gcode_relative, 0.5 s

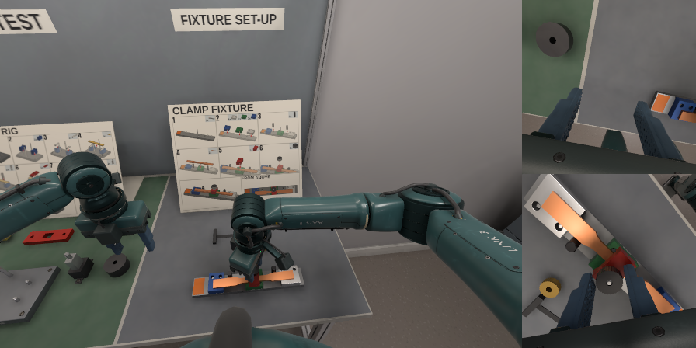R 377 -18 59, 0 -2 -100, -85 52 -1, 34. L 414 244 144, 0 -1 -100, 1 -100 1, 60. Base. Head -6 40. Camera 114 -9 584, 76 -8 -64, -10 -99 0

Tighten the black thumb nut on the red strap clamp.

T1 G91 G1 X0.1 Y0.3 Z-0.5 A0.4 B0.7 C60.6 S33.6
